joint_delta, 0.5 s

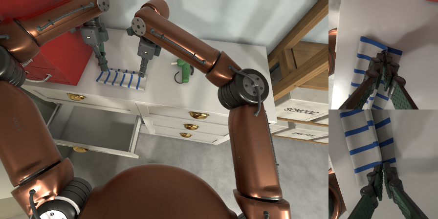R joints 117 21 -64 65 108 -91 -15, 682 180 38, -17 26 -95, 98 -2 -18, 5. L joints 129 67 -110 75 128 -102 116, 688 373 38, -35 0 -94, 94 -2 -35, 3. Torso joints 126. Camera 283 10 587, 38 6 -92, 16 -99 0

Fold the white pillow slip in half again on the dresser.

R508479503440493488463515 L496471492447505494478517
